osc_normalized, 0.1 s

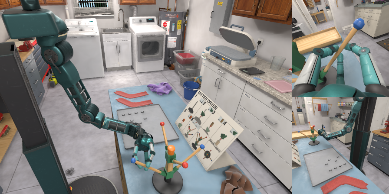R 278 -435 163, -48 -86 -19, -59 47 -66, 19, tips 0 -14 153, 18 10 154, -17 10 153. Base. Camera 7 -872 834, 45 73 -52, 85 -52 1

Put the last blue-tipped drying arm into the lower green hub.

[0.009, -0.006, -0.006, 0.000, 0.000, 0.000, 0.94, 0.000, 0.008, -0.008, 0.000, 0.000, 0.000, 0.000, 0.000, 0.000, 0.000, 0.000, 0.000]
